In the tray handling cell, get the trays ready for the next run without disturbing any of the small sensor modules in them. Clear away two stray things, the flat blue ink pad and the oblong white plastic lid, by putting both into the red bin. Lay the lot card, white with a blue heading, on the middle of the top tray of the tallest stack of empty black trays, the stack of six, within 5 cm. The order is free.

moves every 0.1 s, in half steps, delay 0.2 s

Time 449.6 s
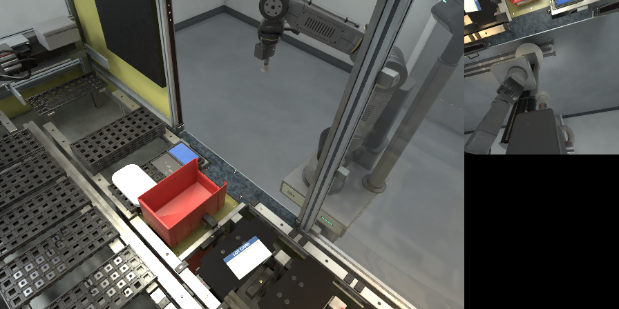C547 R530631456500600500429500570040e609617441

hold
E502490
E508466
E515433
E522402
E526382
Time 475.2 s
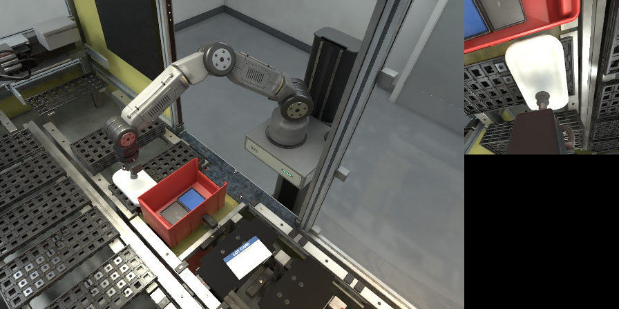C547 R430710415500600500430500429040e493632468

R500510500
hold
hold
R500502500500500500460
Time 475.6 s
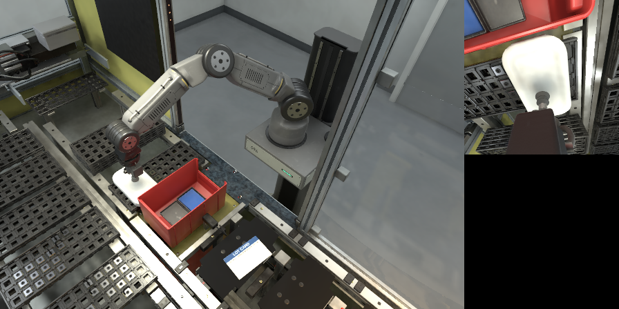C547 R430712415500600500430500429040e493632468

R501504498
R501506496502500501500
R501506496
R501506498
R499506502
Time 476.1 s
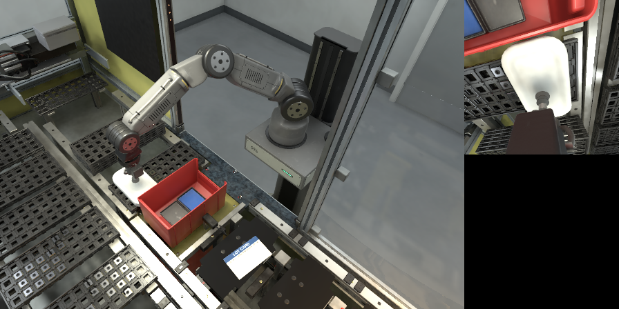C547 R431713414500600500430500429000e492633467

R501508503
R501508503
R499506502
R498506499
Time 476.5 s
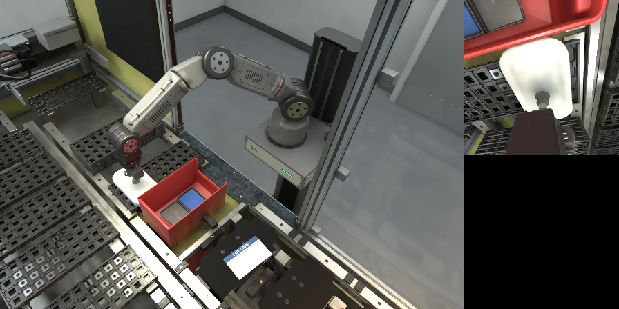C547 R431715415500600500430500429000e492633467

R499506497
R501506498
R501506498
R500506500
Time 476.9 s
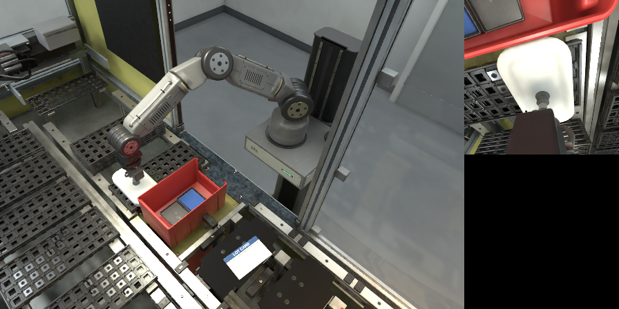C547 R430716414500600500430500429000e492634467

R500500500
hold
hold
hold
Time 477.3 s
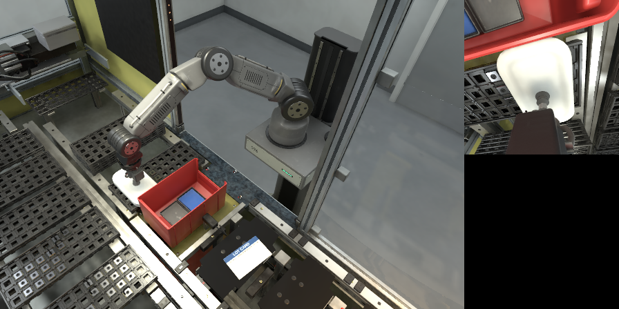C547 R430717414500600500430500429000e492634467

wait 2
R500498500
R501494498
R501490498
R500488500
R499486502
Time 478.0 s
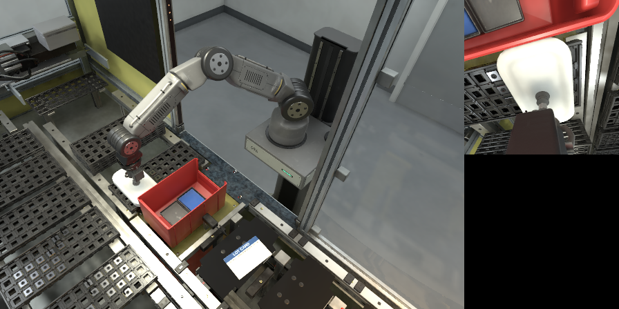C547 R431716414500600500430500429000e492634467

R496482505
R493476506
R491472507
R493470508
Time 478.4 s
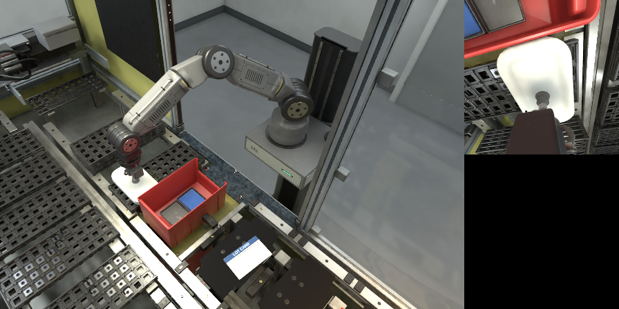C547 R430711415500600500430500429000e493632468

R493468508
R496462505
R497458501
R499458502
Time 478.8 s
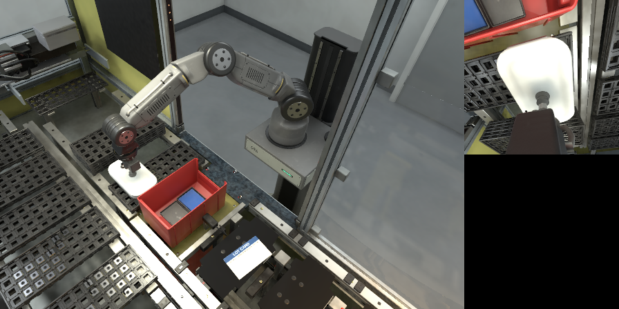C547 R428705416500600500430500429000e494630468

R500460500
R498462499
R501468498
R503476499
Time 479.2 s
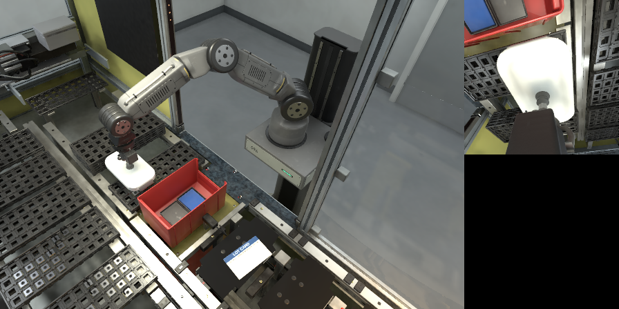C547 R428695417500600500430500429000e496627468

R503480499
R500488500
hold
hold
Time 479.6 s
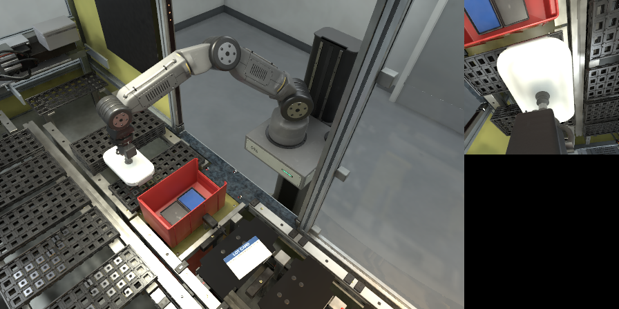C547 R428691416500600500430500429000e497626468

hold
R503500499500502500500
R505500498500504500500
R509500495500508500500
R511500494500512500500
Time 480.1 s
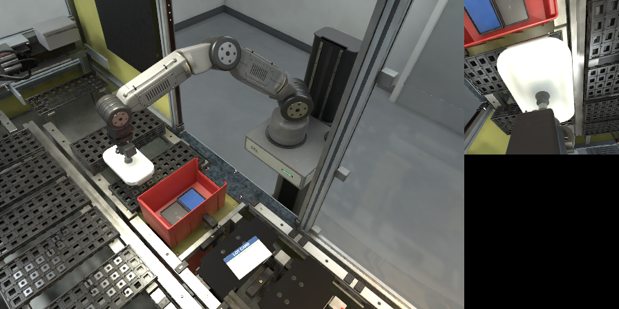C547 R429691416500600500429500430000e497626468

R516500493500514500500
R520498493500518500500
R523496490500524500500
R526498489500526500500
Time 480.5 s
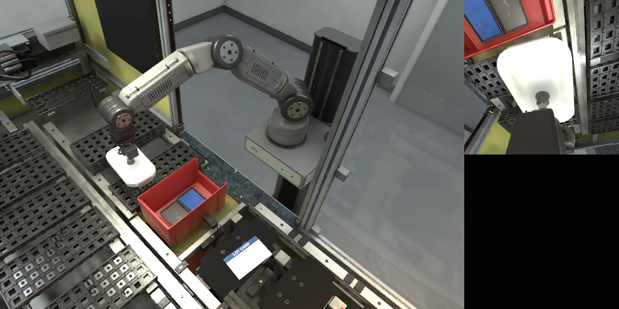C547 R432691415500600500423500437000e499623468

R530498488500528500500
R532496489500530500500
R532496489500532500500
R530498488501532498500
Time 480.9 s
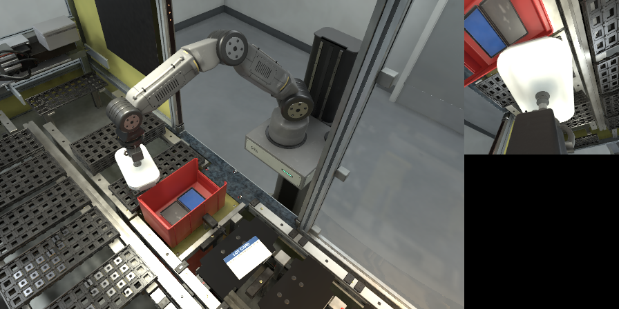C547 R438690413500600500411500454000e503619467

R530498490500532500500
R530498488500532500500
R530498488500530500500
R529500488500530500500
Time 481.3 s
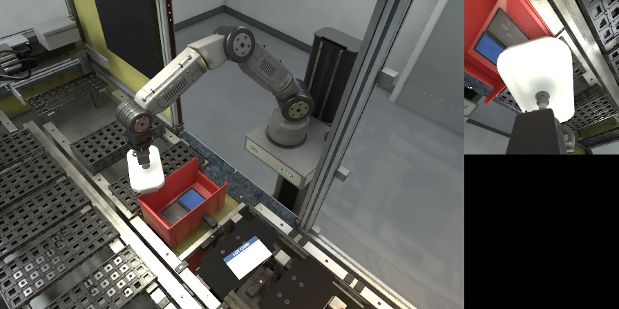C547 R445690410500600500403500477000e508615466

R531500487500532500500
R534498485500532500500
R531498487500530500500
R531500487498530499500e513490499
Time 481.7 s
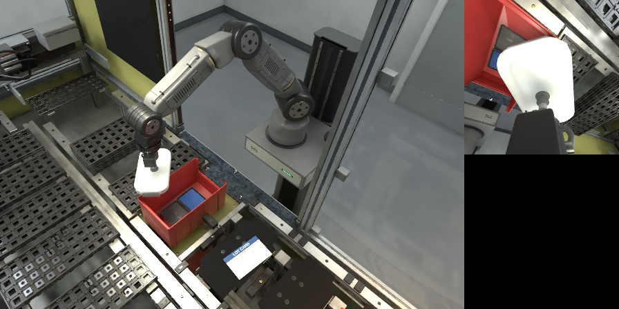C547 R453690407500600500400500505000e512611464

R530502488501532498500
R530500488500532500500
R531500487500530500500
R534498485500530500500
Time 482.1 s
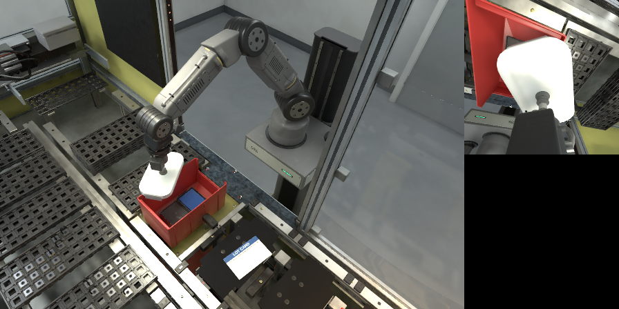C547 R458690405500600500403500525000e516609463

R531500487500532500500
R531502487500532500500
R532500485500532500500
R531500487500530500500
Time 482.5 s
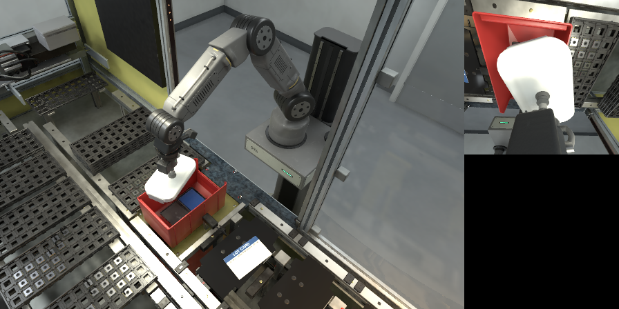C547 R466690401500600500414500550000e520607461

R529502488500530500500
R523506490500526500500
R516514493498516499500
R508518497
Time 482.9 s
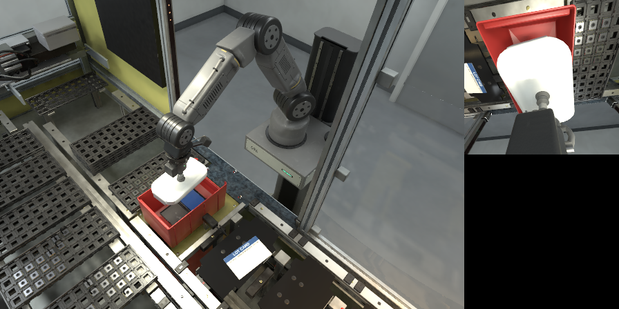C547 R472690399500600500426499567000e524605460

R503518499
R500514500
R501510503
R502506501
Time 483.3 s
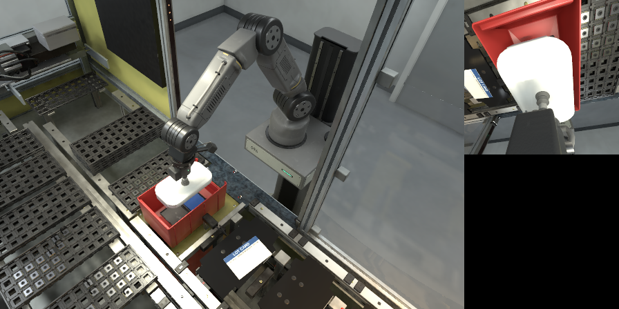C547 R474694398500600500429500570000e523606459

hold
hold
hold
R500504500
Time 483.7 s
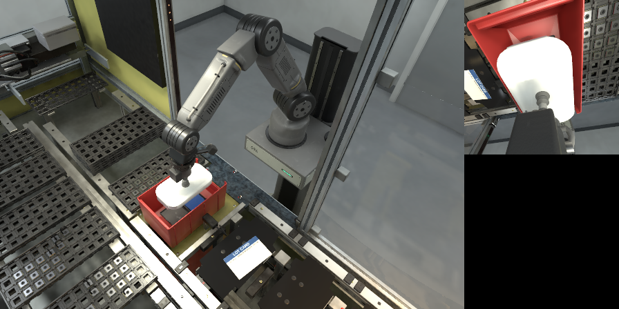C547 R474695398500600500429500570000e523606459

R500512500
R498524499
R498534499
R498542499
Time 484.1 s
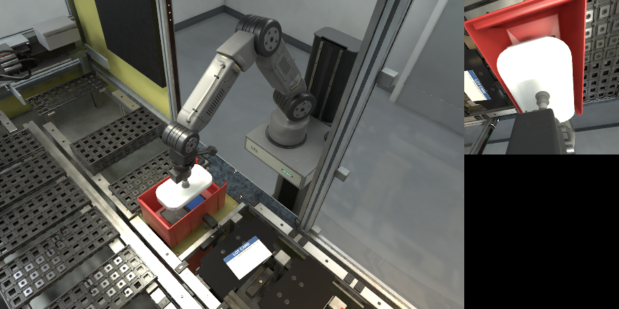C547 R474699398500600500429500570000e522607458

R496542499
R496540499
R498540499
R501538498500502500500
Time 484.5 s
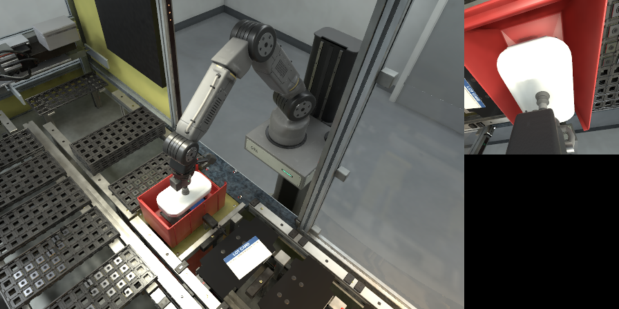C547 R473707398500600500429500570000e518610456

R503536499
R500538500
R499536502
R500526500
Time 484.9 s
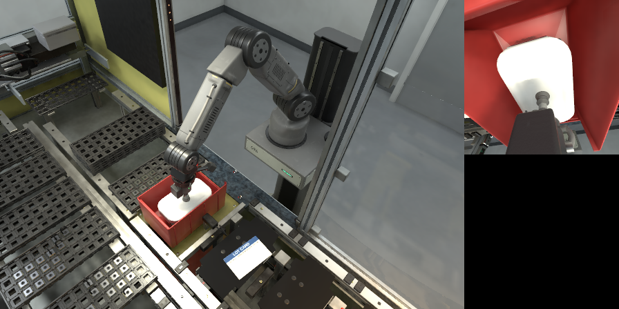C547 R473716398500600500429500571000e515613453

R501516498
R498508499
hold
R500500500
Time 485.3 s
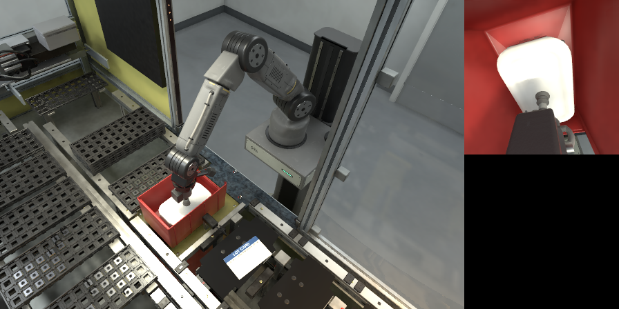C547 R473720398500600500429500571000e514615452

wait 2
R501504503
R501508503502498501500
R501508503
R502508501
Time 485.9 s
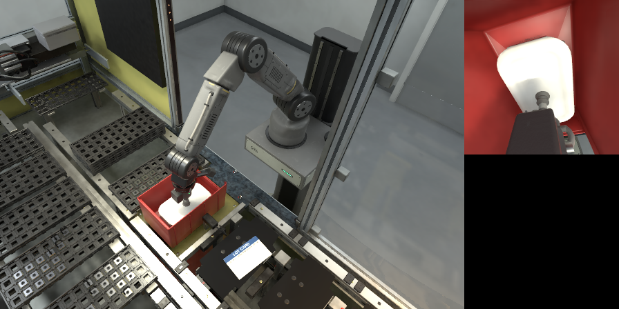C547 R473720398500600500429500570000e513615452

R500510500
R498512499
R500510500
R502508501
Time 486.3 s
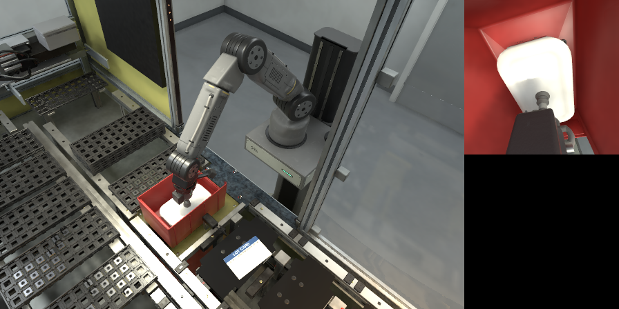C547 R473723398500600501429499570000e513616451

R501508503
R499508502
R499508502
R500500500
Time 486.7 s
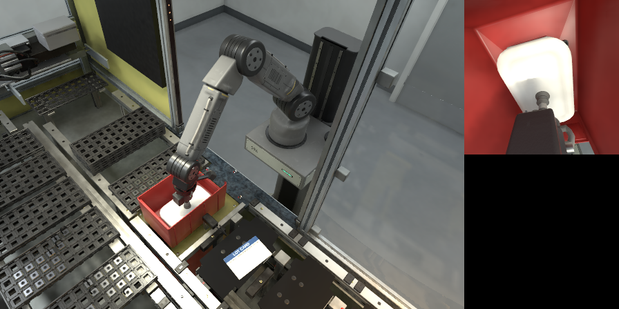C547 R474725398500600500429500570000e512617450

hold
hold
hold
hold
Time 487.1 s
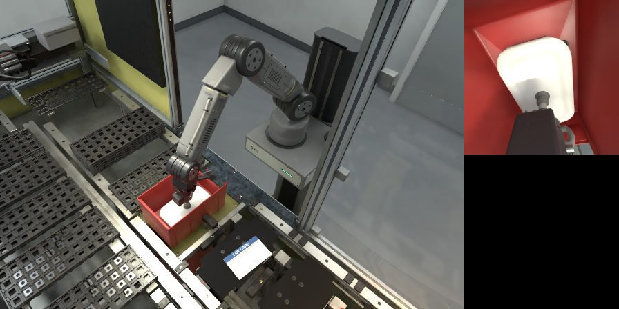C547 R474725398500600500429499570000e512617450

hold
R500500500500500500530
hold
hold
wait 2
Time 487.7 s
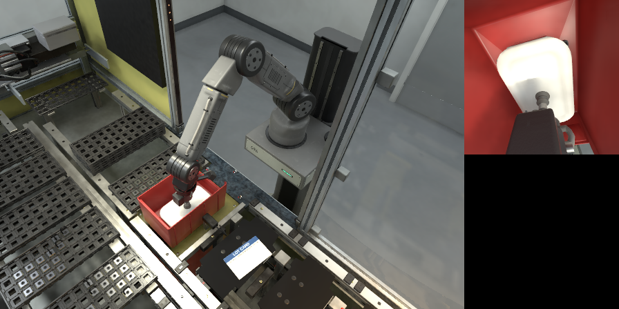C547 R474725398500600500429500570040e512617450

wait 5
R498498499
R500494500
R501490498
R503486499
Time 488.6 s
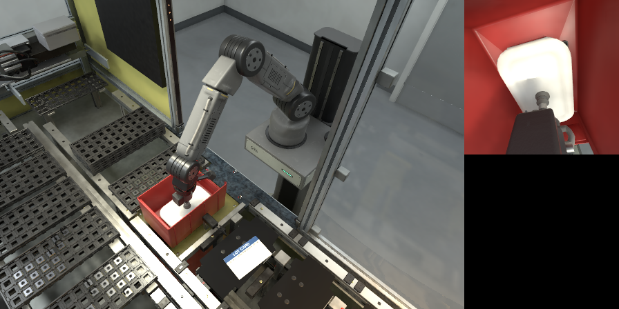C547 R474724398500600500429500570040e512616451

R501478498
R498472499
R498468499
R500464500
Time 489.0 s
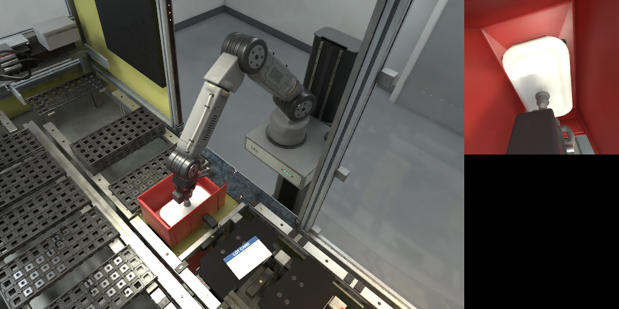C547 R474719398500600500429500570040e514614452

R500458500
R500454500
R500448500
R502446501501502498500
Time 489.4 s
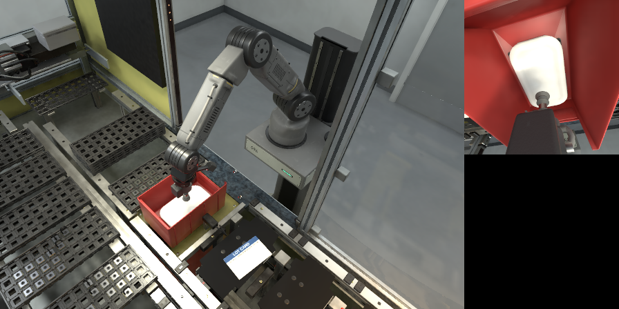C547 R473710398500600500429499570040e518611454

R505444498501510498500
R510444491500518500500
R519450480500526500500
R526460467500530500500
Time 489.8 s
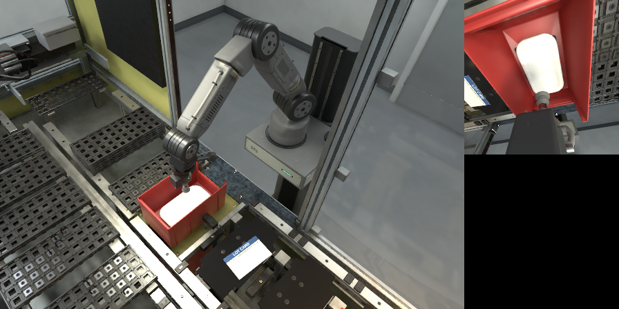C547 R475698397500600500434500575040e523607457

R529474460500532500500
R534484458500534500500
R539492457500534500500
R541498456500534500500
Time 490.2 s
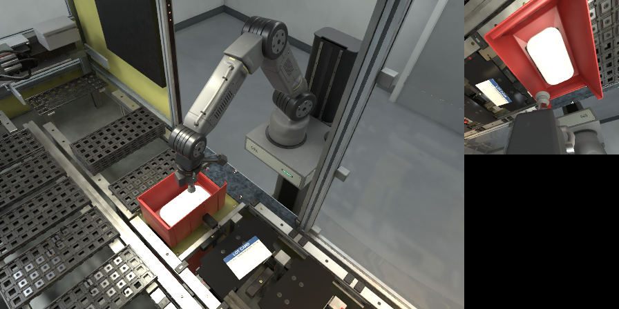C547 R481691389500600500454500589040e527605454

R540502458500534500500
R540502460500532500500
R542502461500532500500
R542502459498534499500
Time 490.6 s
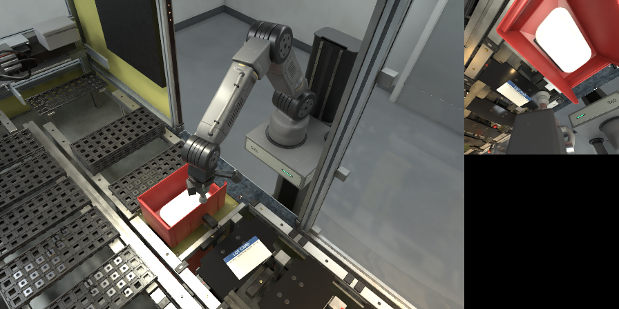C547 R491691379500600501481499598040e530606449

R543500457498534499500
R540498458500534500500
R539500457500534500500
R540504458500532500500
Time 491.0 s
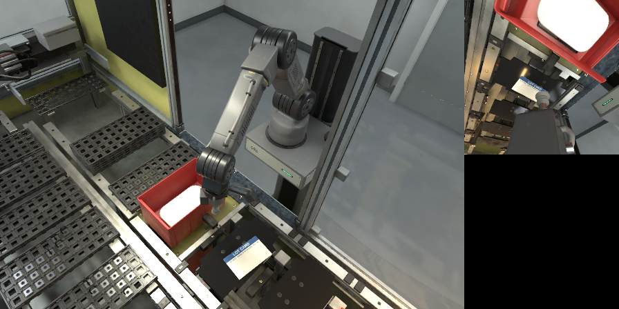C547 R500691371500600500504500600040e533607443

R542502461500532500500
R542498461500534500500
R540498460500534500500e509510478
R537502461500534500500
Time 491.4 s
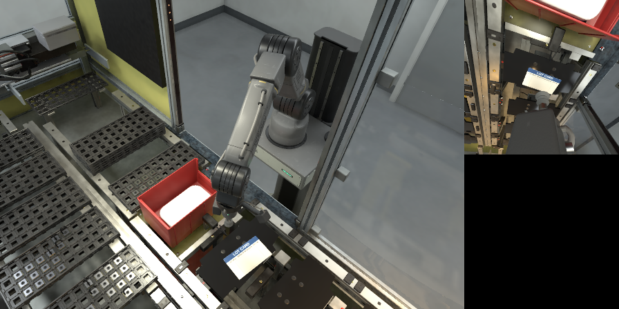C547 R510691361500600500533499595040e537609438

R534514462500532500500
R533528466498532499500
R527542476498534499500
R519552486500534500500
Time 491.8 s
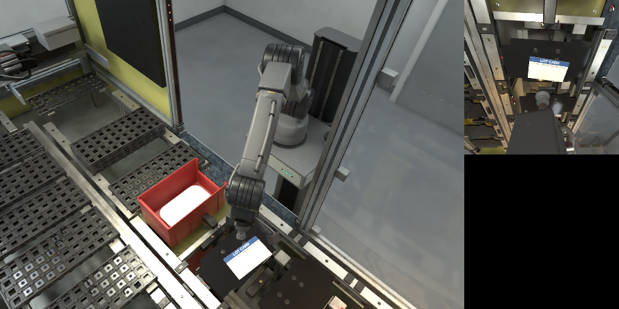C547 R517695354501600500553499585040e539613432

R512556492500532500500
R506556496499532502500
R503550499500526500500
R500544500500518500500
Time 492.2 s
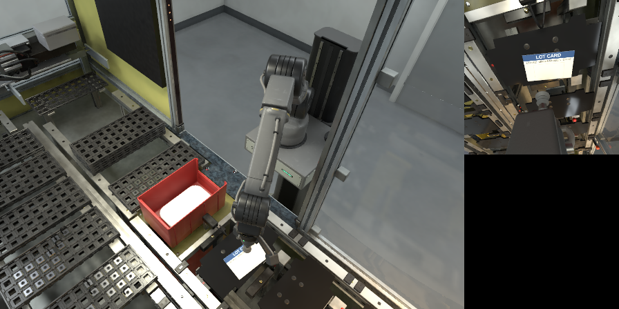C547 R520707351500600500572500569040e540617426

R498542499500510500500
R501540498
R501536498
R501530498
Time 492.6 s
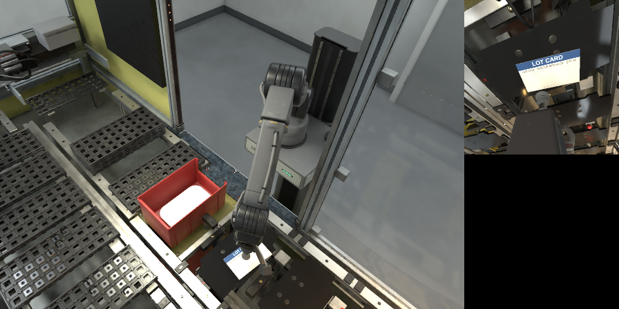C547 R520716351501600500578499562040e539620422

R501524498
R501518498
R500512500
R500508500
